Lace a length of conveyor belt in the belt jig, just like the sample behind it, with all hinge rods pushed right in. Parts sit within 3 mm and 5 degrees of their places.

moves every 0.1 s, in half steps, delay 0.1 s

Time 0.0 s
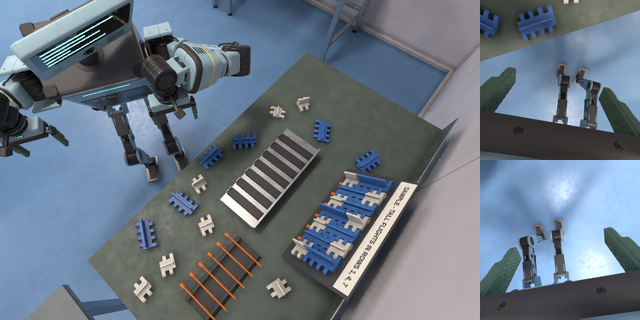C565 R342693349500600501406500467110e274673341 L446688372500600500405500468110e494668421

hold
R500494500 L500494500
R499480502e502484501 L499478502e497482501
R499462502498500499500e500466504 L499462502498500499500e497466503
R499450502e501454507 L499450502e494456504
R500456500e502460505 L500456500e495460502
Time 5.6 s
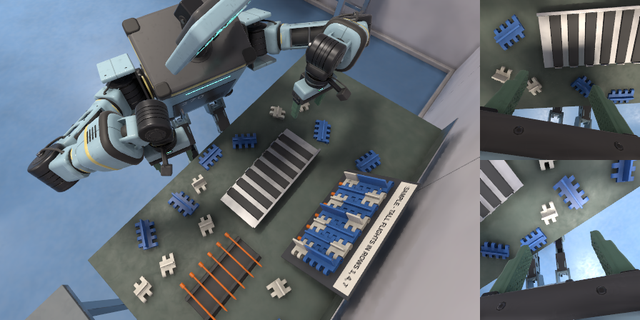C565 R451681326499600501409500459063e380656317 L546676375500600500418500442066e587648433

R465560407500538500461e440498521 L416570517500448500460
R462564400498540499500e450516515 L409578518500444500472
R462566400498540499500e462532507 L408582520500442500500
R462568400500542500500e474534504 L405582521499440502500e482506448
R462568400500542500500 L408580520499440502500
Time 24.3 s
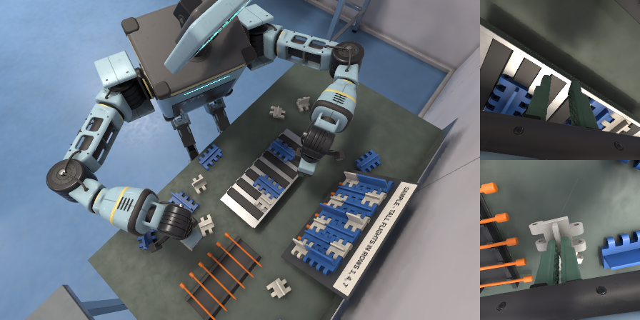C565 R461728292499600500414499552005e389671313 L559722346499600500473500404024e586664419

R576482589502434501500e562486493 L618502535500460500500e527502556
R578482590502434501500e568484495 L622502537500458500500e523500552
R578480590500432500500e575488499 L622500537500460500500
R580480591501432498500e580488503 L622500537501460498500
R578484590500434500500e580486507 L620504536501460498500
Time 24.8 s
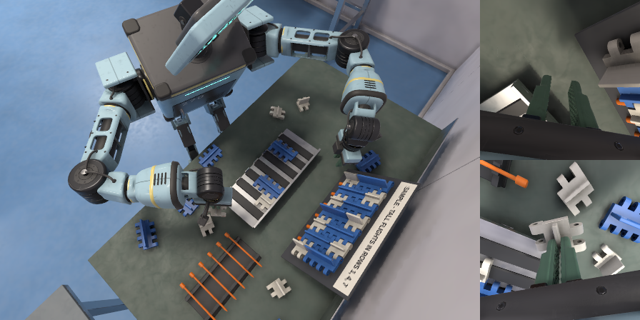C565 R482722316499600500400499490005e408668312 L592722355499600500511500401024e592665433

R572484583500434500500 L616504535499456497500
R565486575502434501500 L612506533498454499500
R552492560502436501500 L596510530500456500500
R540498547500440500500 L579518524501464498500
R542504547501458498500 L566536519501480498500
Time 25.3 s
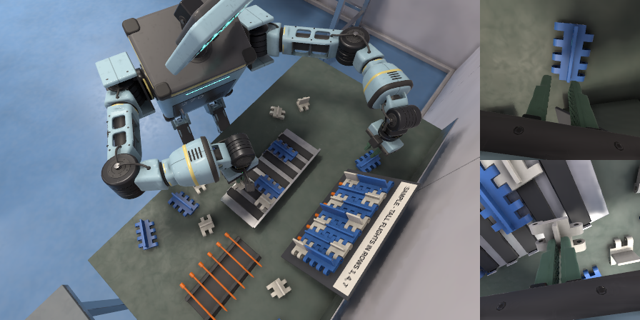C565 R500719337499600500428499430005e427666315 L623725365499600500552501414024e593668435

R546512554501480498500 L557552515
R537524541500494500500 L537552510
R520532520500498500500 L516540503
R506522507 L503522499
hold
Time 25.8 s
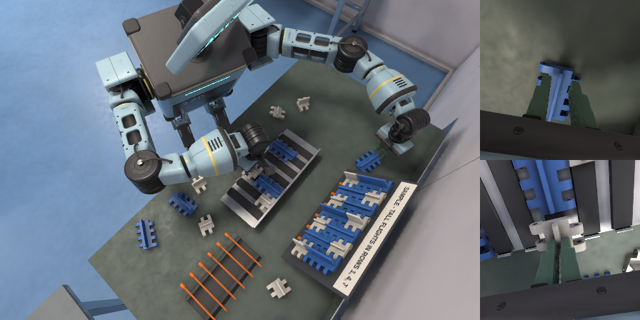C565 R508725346499600500435500424005e436669318 L632736367499600500554501416024e592674432

L500500500
L502500501500498500500
hold
hold
hold
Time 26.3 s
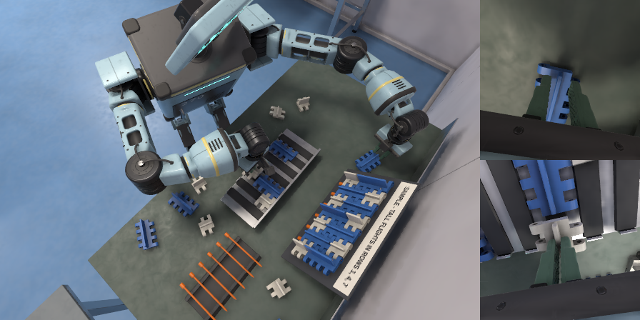C565 R508725346499600500435500424005e436669318 L632736367500600500555500416024e592674432

hold
R500502500 L499502502
R501504498 L497506501498502499500
R501508498 L499508502
R501510498 L500504500
R500510500 L500502500
R500508500 L500504500
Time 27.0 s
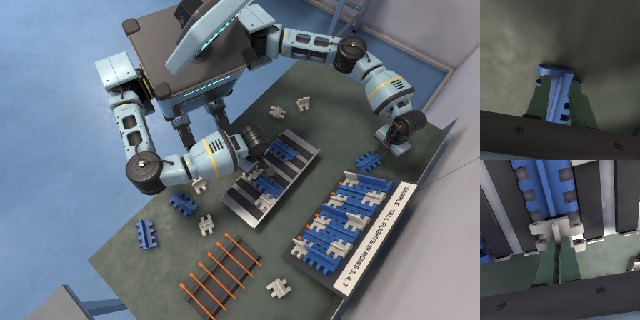C565 R508726346499600501435500424005e436671318 L631737367500600500554500416024e593674433

R500508500 L500508500
R500510500 L500508500
R500510500 L500508500
R500508500 L500506500
R500508500 L500506500
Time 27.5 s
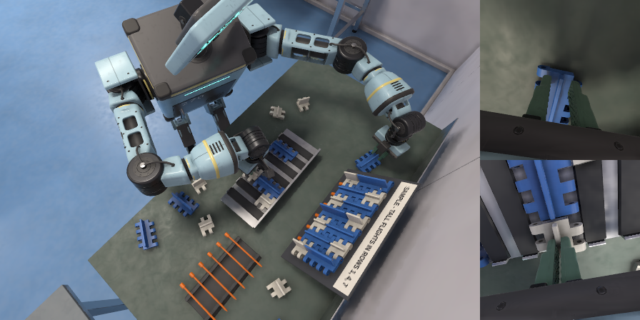C565 R508729346499600500435500424005e436672318 L631739367500600500554500416024e593675433

R500508500 L500508500
R500508500 L500508500
R500506500
L500502500
R500502500500500500515 L500502500500500500476
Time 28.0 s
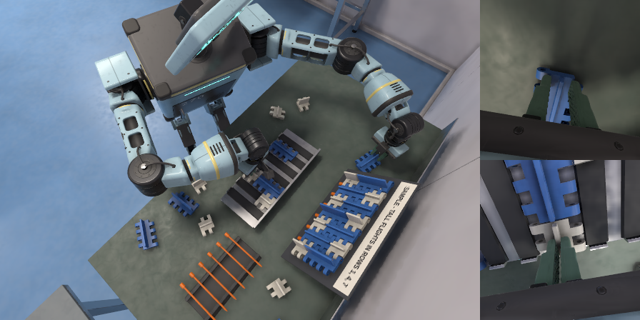C565 R508731346500600501435500424005e436673318 L631740367500600500554500416024e593675433

hold
hold
hold
hold
hold
R497484501e494482499 L498482499
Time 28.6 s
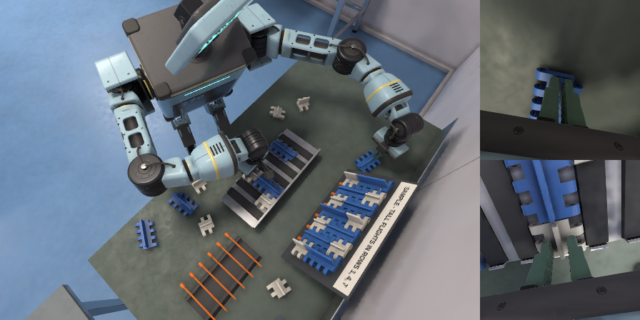C565 R508731346499600501435500424020e436673318 L631741367500600500554500416005e593676433

R491468500500502500500e490476498 L493462501
R469466497500504500500e472482490 L470438504
R450474493500510500504e455486484 L444428508502504501500e506464540
R451480491500530500500 L420434508502520501500e505462542
R461492494500552500500 L404456509502538501500
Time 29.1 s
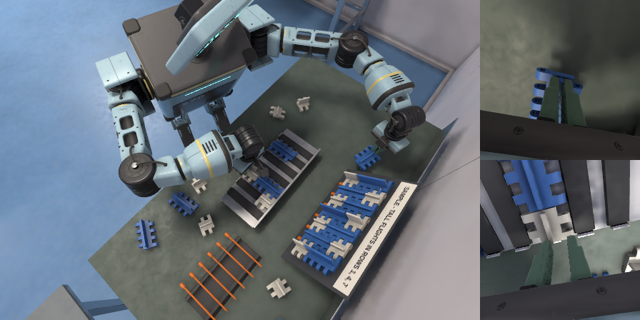C565 R501724345500600500430500428024e428667316 L623727368501600500552499414005e594668440

R467502496502562501500 L390476510501544503500
R465502495502564501500 L378486509501544503500
R459500495500564500500 L371486499501544503500
R452502494500564500500 L371488490502546501500
R447506491500564500500 L371488475502552501500
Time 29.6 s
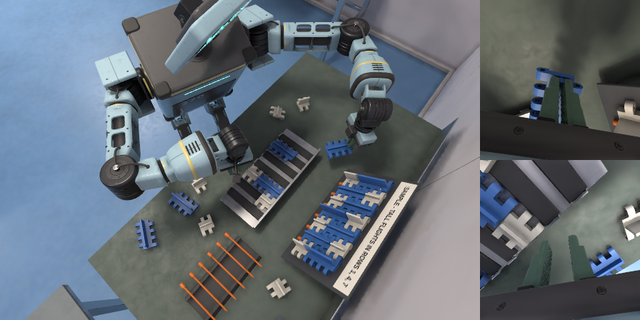C565 R490724343500600501402500478024e417667313 L592721370500600500514500401005e594666445

R445506491500564500500 L377490460499558502500
R444506493500564500500e445494495 L383490443499562502500e478476422
R446508493499564502500e449492497 L393490435499564502500e470474410
R452506494499564502500e452498498 L409492435499566502500e466484415
R459506493500564500500e454498499 L427500443499562502500
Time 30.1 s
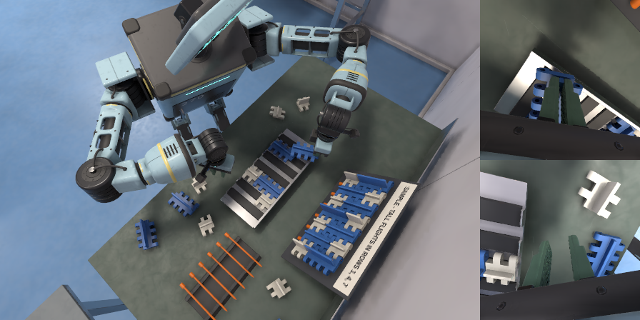C565 R475726341499600500407499537024e403666312 L561719356500600500459500409005e589661426

R465506495502564501500 L439508451500544500500
R467506496500562500500 L447516457500526500500
R460510495500548500500 L465526471500512500500
R453512492500534500500 L482530486
R459518495500516500500 L494520495
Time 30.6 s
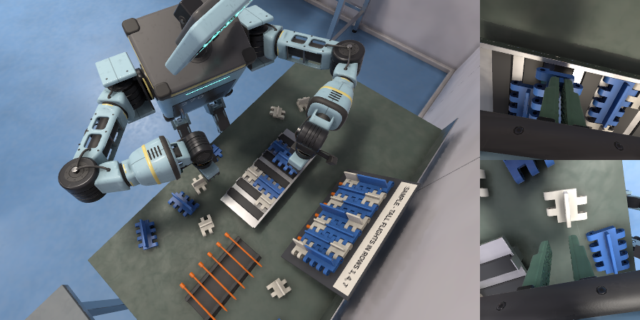C565 R464728340500600501440499580024e391668312 L547724345500600500434500425005e583663413

R470520498
R484514497
hold
R500500500
hold
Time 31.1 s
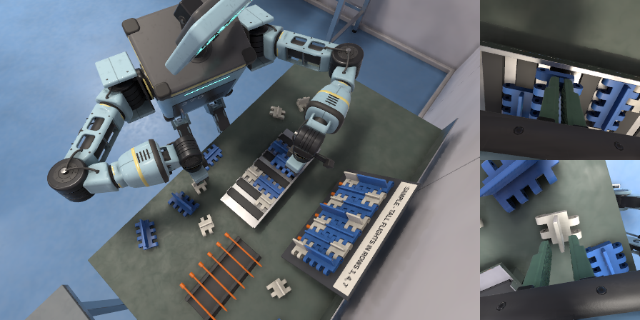C565 R459731339500600501442499581024e387669313 L547725345500600500434500425005e583664413

hold
R502504501 L500502500499500502500
R502508501499502502500 L502504501501502503500
L502508501
R500502500 L500508500
R498504499 L498510499
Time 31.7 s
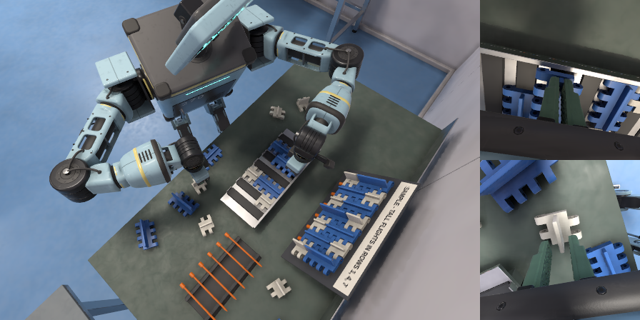C565 R460732339499600501442499582024e388670313 L547726345499600501433500425005e583665413

R500508500 L498510499
R500512500 L500510500
R500512500 L500508500
R500510500 L500508500
R500510500 L500510500
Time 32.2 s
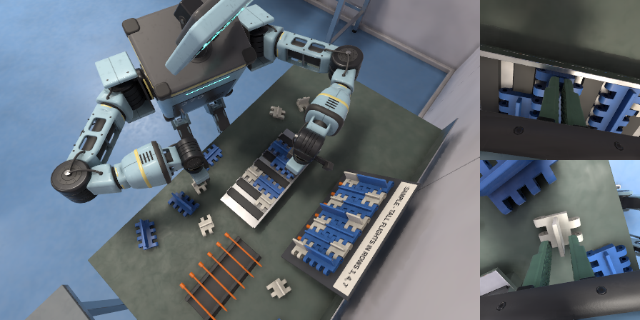C565 R460735339499600501442499582024e388671312 L547729345499600501433500425005e583666413

R500510500 L500510500
R500510500 L500508500
R500508500 L500506500
hold
hold
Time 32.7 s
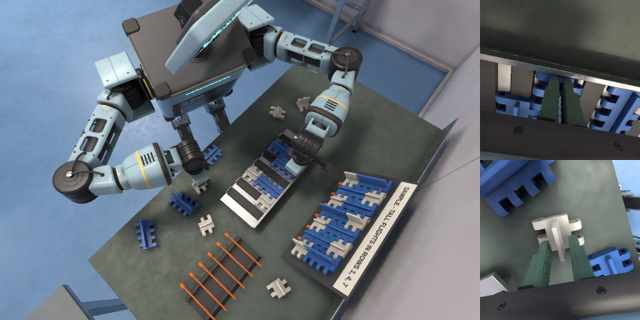C565 R460737339499600501442499582024e388673312 L547731345499600501433500425005e583667412

R500500500501500498476 L499500502500500500515
hold
L500500500
hold
hold
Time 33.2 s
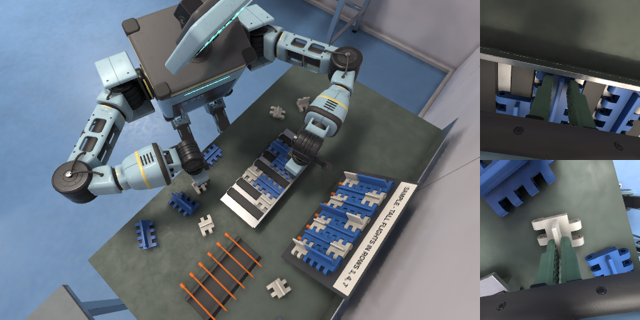C565 R460737339500600501442499582005e388673313 L547731345499600501433500425020e583667413

hold
R500482500e504484502 L497488503
R503460499e501472503 L491476509
R516434494e510462502 L478472525500504500500
R529420489500496500500 L464474536500512500504
R531438490502480501500 L461488542500534500500
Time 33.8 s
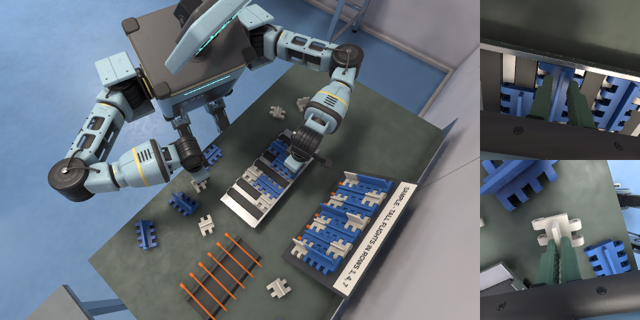C565 R462726338500600501442499582005e390665313 L544726349499600500432499427020e584664414

R528462491500462500500 L464486536500554500500
R524482491500446500500 L460490539500562500500
R525486489500438500500 L456490544500564500500
R525490489500434500500 L450490552500564500500e503492503
R528492491500432500500e525498498 L443488558500566500500e498486504
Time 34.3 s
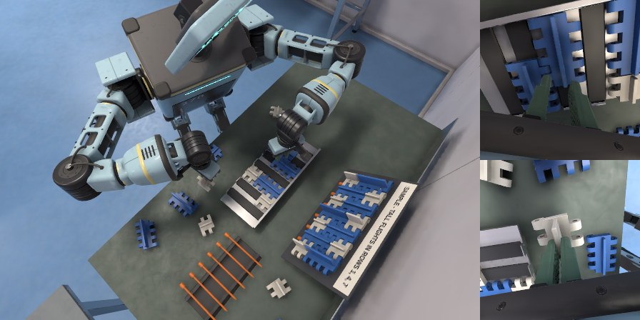C565 R469718335499600501413499549005e396664312 L533723360499600500405499470024e585663417

R532496488500434500500e529498500 L440488561500564500500e495488498
R535496485500436500500e531502499 L440488561502564501500e496494494
R536498483500434500500e531506499 L439490563502566501500e489492486
R535500485498434499500e531506499 L440490561500564500500e488492482
R534502487498432499500e529508500 L440490561500564500500e482492477
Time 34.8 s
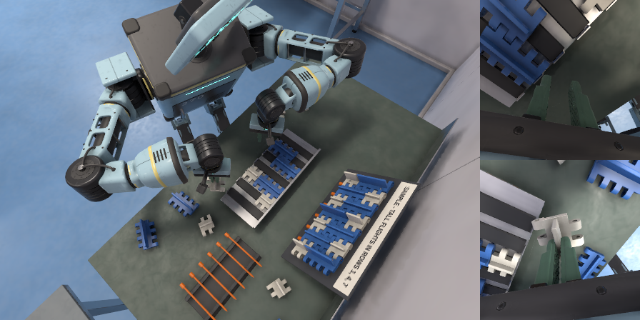C565 R478717332499600501401499490005e405665312 L516720377499600500405499531024e583660414

R532500488500434500500e528506502 L444490556502558501500e482488477
R526500490500434500500e526508501 L459492543502544501500
R525502489500434500500e522506501 L473494525500528500500
R527506488500444500500 L488498512500514500500
R534506487500458500500
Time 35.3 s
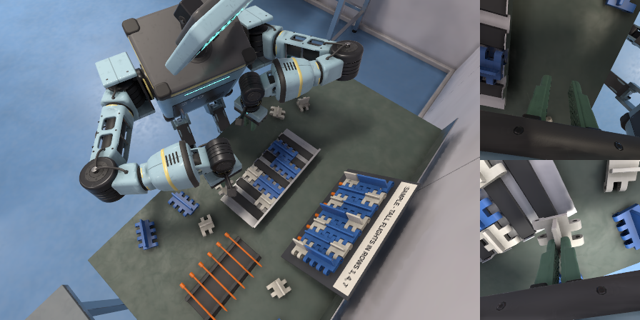C565 R486718328499600501425500434005e412667312 L505717388500600500425500567024e579658410

R530514487500478500500
R522520490500492500500 L500500500
R511516496
hold
hold
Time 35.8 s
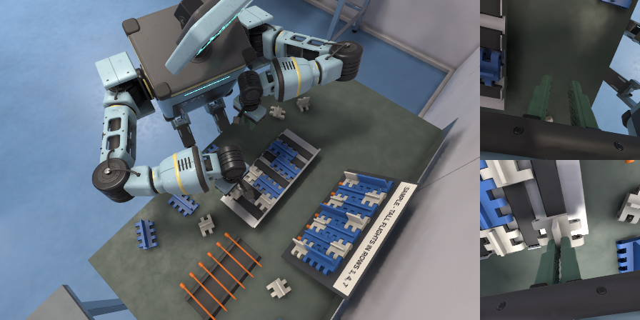C565 R492721326499600501435500424005e416669313 L505717388500600500426500567024e579658410

hold
hold
R498502499499500497500
R498504499
R500506500
R500508500
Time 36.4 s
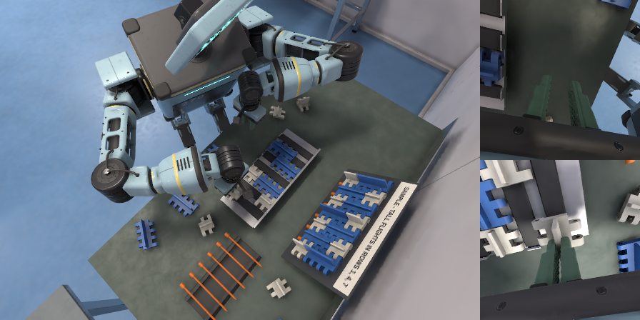C565 R492722326500600500435501424005e415669312 L505717388500600500426500567024e579658410

R500510500
R499510502
R499510502
R500508500
R500508500
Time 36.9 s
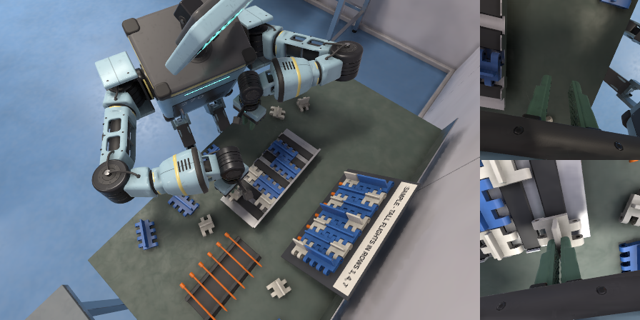C565 R491724327500600501435501424005e415671312 L505717388500600500426500567024e579658410

R500508500
R500510500
R500510500
R500506500
R500504500500500500515
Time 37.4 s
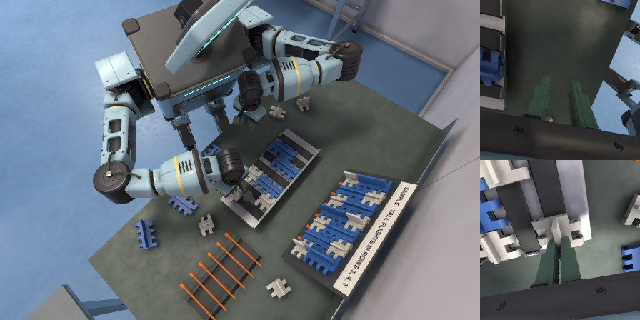C565 R491727327500600501435501424005e415672312 L505717388500600500426500567024e579658410

hold
hold
hold
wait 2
R500484500 L485506493
R496468498 L468514483
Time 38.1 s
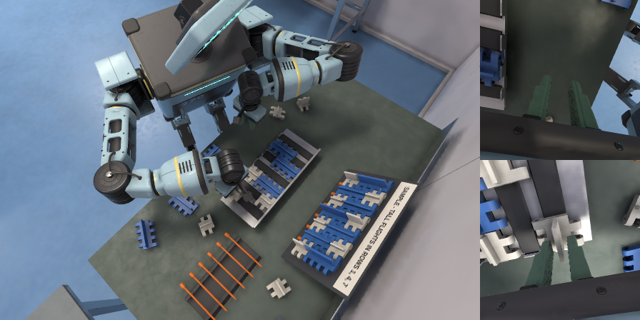C565 R492726327500600501435500424020e415672312 L504718388500600500426500567024e578658408

R474460489 L441524469
R447464476500502500504 L419534457e429514418
R419478466500514500500 L403540448e411514414
R399494457500526500500 L399544446e406522421
R390508453502528501500 L404546450499500502500e411526434
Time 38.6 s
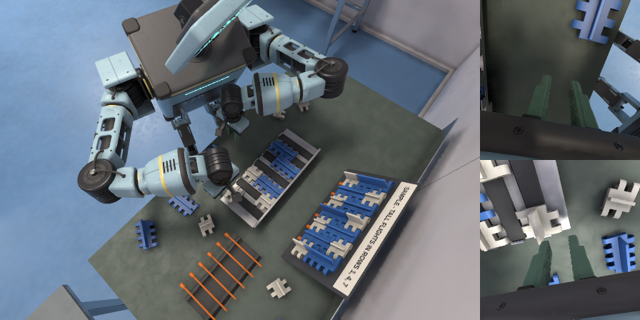C565 R475719319500600500428500431024e398669312 L483727376500600501426499567024e558662388

R390514453502524501500e390506514 L418542459
R389518455499522502500 L445536471
R390514453499522502500 L471528482
R387518454502522501500 L488518492
R388516452500524500500
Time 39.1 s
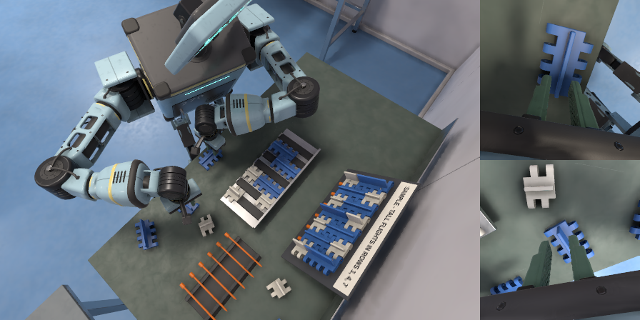C565 R448722308500600501416500446024e369672318 L470735370499600501426499567024e545667380

R390518453499526502500
R393518454499526502500
R404518459500522500500 L500500500
R421520467500514500500
R444522477
